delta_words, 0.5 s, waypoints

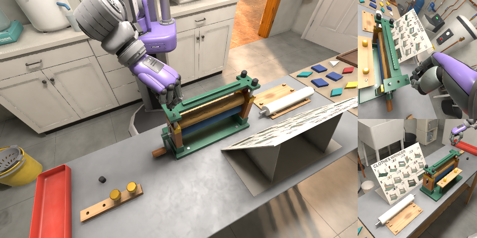R -50 298 320, -1 100 0, 93 1 -36, 11, tips 16 35 121, 24 61 122, 6 62 123, -8 28 64, -17 31 56. Base. Camera 586, -6 76 65, 100 7 0

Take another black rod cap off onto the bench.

R left 106 up 5 near 33 cw 14 tipright 1 close 11t502519491i498491497m500489495r500501499l501499501
